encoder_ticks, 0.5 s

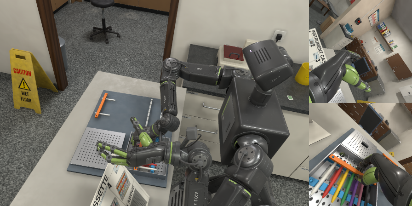R joints 87 9 -103 108 44 -86 106, 439 56 927, 4 2 -100, 100 1 4, 9, tips 16 34 124, 24 58 126, 7 58 125, -10 43 56, -22 42 51. L joints 45 50 5 137 36 -86 128, 469 303 1334, 83 -56 3, -56 -82 10, 96, tips 15 12 123, 21 -106 124, 4 -106 125, -13 -107 122, -28 -104 102. Torso joints 443. Base. Camera 355 696 1839, 5 -72 -69, -98 -15 9
3043,2152,872,3281,2549,1073,3249,9,16,34,124,24,58,126,7,58,125,-10,43,56,-22,42,51,2559,2621,2105,3607,2456,1067,3501,96,15,12,123,21,-106,124,4,-106,125,-13,-107,122,-28,-104,102,443,0,0,2048

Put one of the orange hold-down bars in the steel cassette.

3043,2154,872,3284,2548,1072,3250,14,16,31,125,24,61,126,7,61,125,-10,43,56,-21,42,51,2559,2621,2104,3607,2456,1067,3501,96,15,12,123,21,-106,124,4,-106,125,-13,-107,122,-28,-104,102,443,0,0,2048
